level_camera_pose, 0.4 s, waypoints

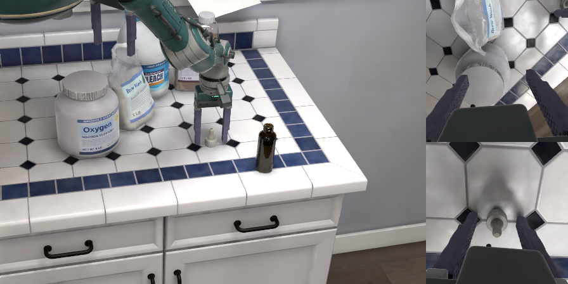R 43 955 1394, 0 100 0, 98 0 20, 54. L -182 727 1412, 0 100 0, 86 0 -51, 80. Camera 972, 3 57 82, 100 -5 0
R511739599500600500598500520054 L454682603500600500586500449080

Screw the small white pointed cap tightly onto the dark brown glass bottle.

R511739598500600500598500520014
